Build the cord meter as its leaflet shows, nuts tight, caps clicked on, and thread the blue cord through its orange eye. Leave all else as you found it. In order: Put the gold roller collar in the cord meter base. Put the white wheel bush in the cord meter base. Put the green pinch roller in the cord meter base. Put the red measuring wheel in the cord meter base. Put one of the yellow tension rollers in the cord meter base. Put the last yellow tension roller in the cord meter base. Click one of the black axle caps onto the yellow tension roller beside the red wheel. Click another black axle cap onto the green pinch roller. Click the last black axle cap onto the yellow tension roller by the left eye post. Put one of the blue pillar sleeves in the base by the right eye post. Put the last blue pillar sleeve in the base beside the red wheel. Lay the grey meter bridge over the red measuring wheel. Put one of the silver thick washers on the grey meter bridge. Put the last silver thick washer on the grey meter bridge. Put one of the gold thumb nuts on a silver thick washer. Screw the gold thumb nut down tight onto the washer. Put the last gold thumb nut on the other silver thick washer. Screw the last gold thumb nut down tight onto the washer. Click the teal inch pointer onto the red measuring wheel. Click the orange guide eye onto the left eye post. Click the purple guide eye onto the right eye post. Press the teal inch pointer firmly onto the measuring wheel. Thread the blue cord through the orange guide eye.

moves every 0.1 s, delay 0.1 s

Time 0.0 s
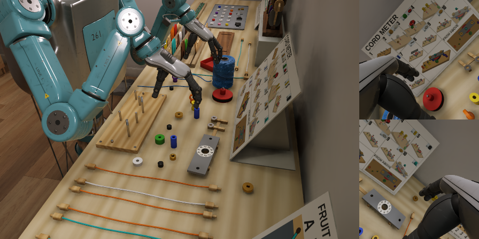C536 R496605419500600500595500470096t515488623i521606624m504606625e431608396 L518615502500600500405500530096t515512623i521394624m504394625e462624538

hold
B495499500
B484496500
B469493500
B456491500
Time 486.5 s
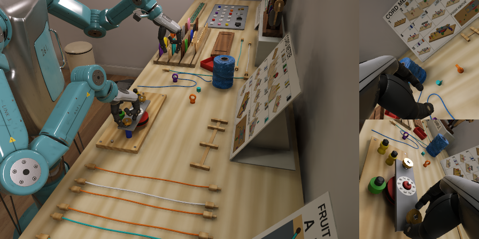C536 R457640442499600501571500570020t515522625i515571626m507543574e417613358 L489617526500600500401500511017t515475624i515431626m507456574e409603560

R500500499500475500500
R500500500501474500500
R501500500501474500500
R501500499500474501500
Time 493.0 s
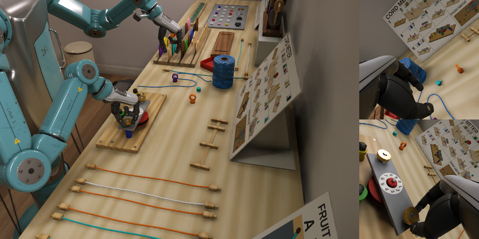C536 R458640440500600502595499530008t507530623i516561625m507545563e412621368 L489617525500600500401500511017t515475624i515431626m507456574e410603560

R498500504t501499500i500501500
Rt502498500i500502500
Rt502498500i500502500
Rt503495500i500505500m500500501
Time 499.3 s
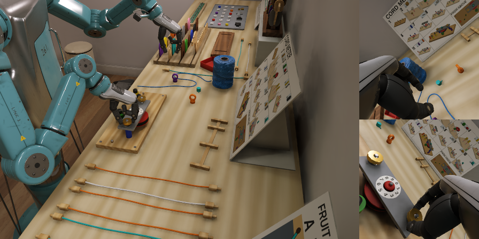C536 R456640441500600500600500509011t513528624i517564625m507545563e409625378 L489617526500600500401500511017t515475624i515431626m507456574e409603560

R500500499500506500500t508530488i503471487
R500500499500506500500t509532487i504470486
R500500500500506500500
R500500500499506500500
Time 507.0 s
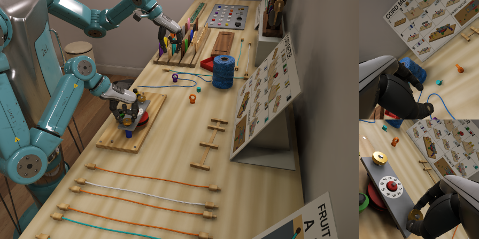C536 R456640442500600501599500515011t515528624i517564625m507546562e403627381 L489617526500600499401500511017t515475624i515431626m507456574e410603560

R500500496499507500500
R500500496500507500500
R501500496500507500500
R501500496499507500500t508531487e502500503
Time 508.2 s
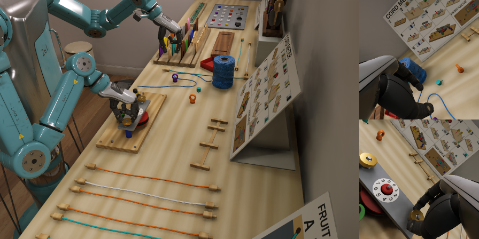C536 R456640442500600501600500497010t514529624i518563625m507546562e402629387 L489617526500600499401500511017t515475624i515431626m507456574e410603560

hold
R500500495499504501500
Rt510531487
R500500495499504500500
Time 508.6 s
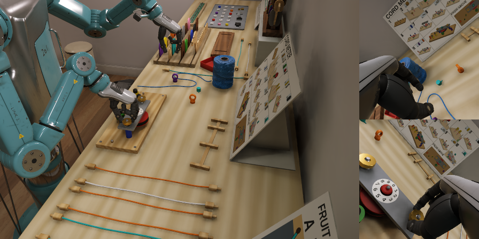C536 R456640442500600501600500494010t514529623i518563625m507546562e402629388 L489617526500600499401500511017t515475624i515431626m507456574e410603560

hold
R500500495499504500500
hold
R500500494499504500500t511531487
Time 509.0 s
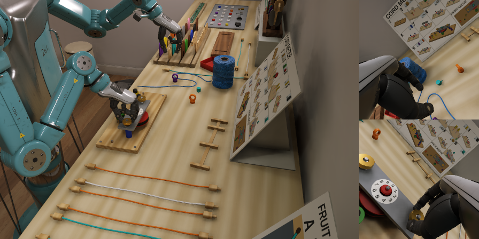C536 R456640443500600501600500491010t514529624i518563625m507546562e402629389 L489617526500600499401500511017t515475624i515431626m507456574e410603560

hold
R500500495499504500500
R500500495
R500500495500504500500
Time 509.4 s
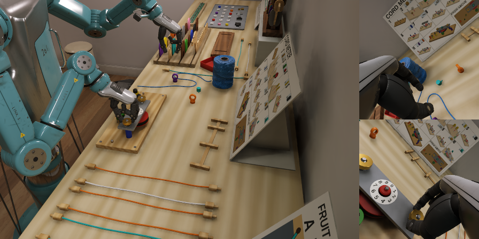C536 R456640442500600500599500489010t515529624i518563625m507546562e402629389 L489617526500600499401500511017t515475624i515431626m507456574e410603560

R500500495500504500500
R500500495499504500500
R500500495499504500500t511531486
R500500495499504500500
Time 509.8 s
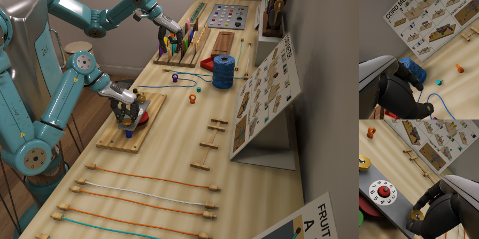C536 R456640442500600501599500486010t515529624i518563625m507546562e401629390 L489617526500600499401500511017t515475624i515431626m507456574e410603560

R500500495499504501500
hold
R500500495499503500500
Rt495523490
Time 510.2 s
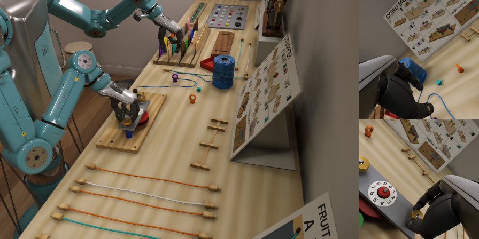C536 R457640443500600501599500484003t524536622i518561624m507546562e402629391 L489617526500600499401500511017t515475624i515431626m507456574e410603560

Rt492507498
Rt492501501
Rt493501500
R499499499500500500500
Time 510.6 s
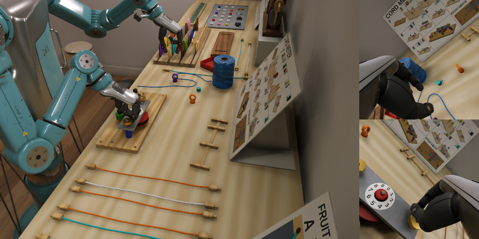C536 R458640442501600500598499482000t525554614i517557623m507546562e402629392 L490617526500600499401500511017t515475624i515431626m507456574e410603560

hold
R497499498t494507498i505474487
Ri505474487
R499500500500500500500t494508497
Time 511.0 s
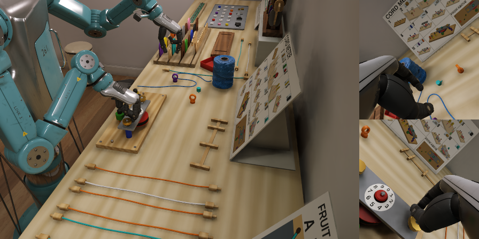C536 R459640443501600501598499482000t525554615i517555623m507546562e402629392 L489617526500600500401500511017t515475624i515431626m507456574e410603560

Rt494509496i506473486
Rt494510495i506473485
hold
R500500500500500500500i506473485
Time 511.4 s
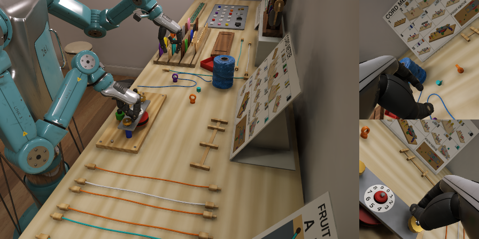C536 R459640443501600501598499482000t526554616i517553623m507546562e402629392 L489617526500600500401500511017t515475624i515431626m507456574e410603560

hold
Rt494511494
hold
Ri505474485
R496500499t496509496i505477487m500499501
R492499496499500501500t494496502i502490495m500498503
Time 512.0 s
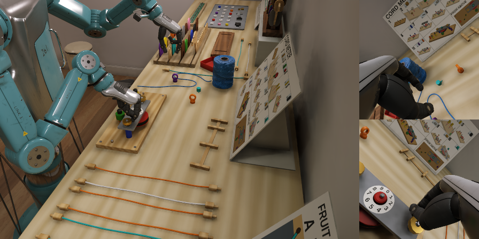C536 R459640443502600501598498482000t526554616i517551623m507545562e403629392 L489617526500600500401500511017t515475624i515431626m507456574e410603560

R490499494499501502500t491480507i499507501m499500506
Rt490474508i499514502m499499510
Rt489474507i498513501
Rt487469508i498511501
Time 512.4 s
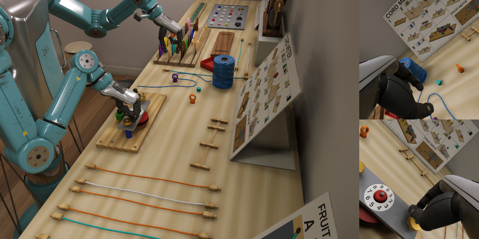C536 R458640442501600501598499481000t527551617i516562625m506544571e402629392 L490617526500600499401500511017t515475624i515431626m507456574e410603560

Rt485464508i499503500m500500502
Rt480461507i500499500
Rt480455506i500499500
R491499496t478451505
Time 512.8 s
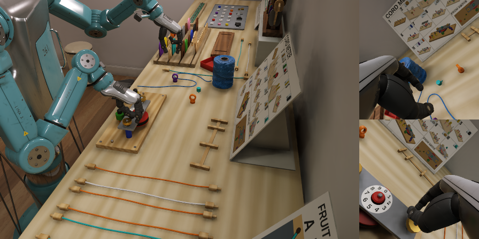C536 R459639442502600501598499480000t527547618i515568625m506543574e402629392 L490617526500600499401500511017t515475624i515431626m507456574e410603560

R490497496t476447503i500503500
R489494496t475446502i500505500
R487494496t473450499
R496496497t488492497
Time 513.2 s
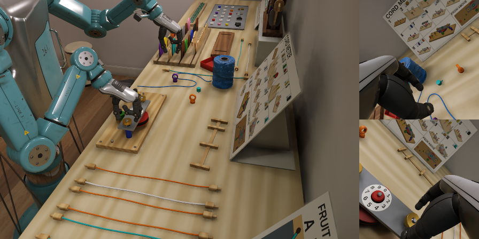C536 R457637441500600500598500481041t508502624i515571625m506543574e403629393 L489617526500600499401500511017t515475624i515431626m507456574e410603560

R502498500t506520502
Rt511524503
Rt509517501
Rt506508500
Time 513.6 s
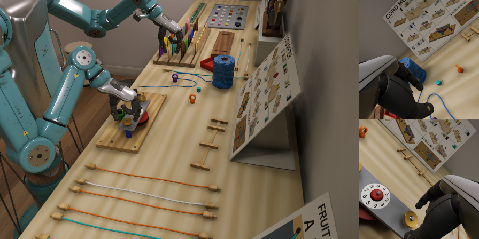C536 R457637441500600500598500481028t511515625i515573625m506543574e403629393 L489617526500600500401500511017t515475624i515431626m507456574e410603560

hold
R500500501500499500500
R499500500500496500500
R499501500500493500500
